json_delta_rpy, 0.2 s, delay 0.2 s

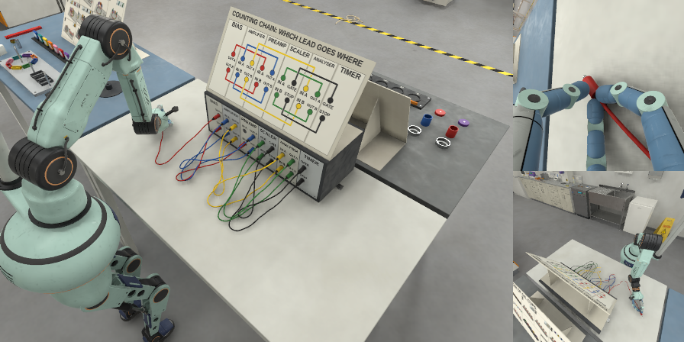R 484 227 14, 62 57 -54, -40 -37 -84, 8, tips 0 -20 147, 8 1 143, -8 1 143. Base. Camera -142 -852 925, 52 46 -72, 66 -75 0

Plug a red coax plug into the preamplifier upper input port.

{"arm": {"grip": 0.08, "index": {"index_x": -3.9, "index_y": -3.2, "index_z": -3.9}, "middle": {"middle_x": 3.3, "middle_y": -2.8, "middle_z": -3.9}}}
